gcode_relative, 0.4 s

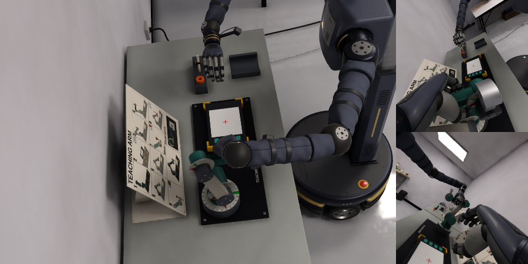R 523 91 201, 0 76 -65, 0 65 76, 52, tips 15 13 124, 21 80 126, 4 80 125, -12 81 122, -28 82 109. L 506 484 266, -8 -4 -100, -32 95 -1, 33, tips 15 -21 124, 21 -69 126, 4 -70 125, -12 -70 122, -28 -70 109. Base. Camera 521 1337 1625, 6 -58 -81, -99 6 -12

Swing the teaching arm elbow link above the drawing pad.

T1 G91 G1 X0.0 Y0.0 Z0.0 A0.0 B0.0 C0.0 S52.3
T2 G91 G1 X5.7 Y-15.9 Z0.9 A-0.5 B-0.4 C14.4 S18.0
T2 M100 (thumb) -0.1 0.3 0.1
T2 M100 (index) 0.0 7.1 0.1
T2 M100 (middle) 0.0 6.0 0.0
T2 M100 (ring) 0.0 6.0 0.0
T2 M100 (little) -0.2 5.8 0.1
